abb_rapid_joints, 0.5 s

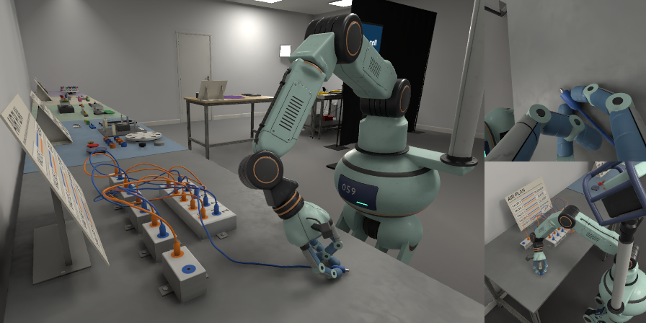R joints -11 55 81 35 68 32, 434 229 18, -48 46 -75, 55 -51 -66, 25, tips 0 29 103, 13 9 146, -14 8 146. Torso joints 286. Base. Camera 876 538 390, -53 -80 -30, -84 55 1
MoveAbsJ [-10.9,54.6,80.9,34.6,68.2,32.1], vmax, fine, tool0;
g_MoveTo 24.8;
Set_thumb [0.0,28.6,102.7];
Set_index [13.1,9.0,145.8];
Set_middle [-14.3,8.3,146.1];
Set_torso [286.1];
Set_base [0.0,0.0,0.0];

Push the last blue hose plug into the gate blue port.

MoveAbsJ [-10.9,55.1,80.9,34.4,67.6,32.1], vmax, fine, tool0;
g_MoveTo 3.3;
Set_thumb [0.0,28.6,102.8];
Set_index [-4.8,-0.4,136.2];
Set_middle [3.9,0.1,136.4];
Set_base [0.1,0.0,0.0];
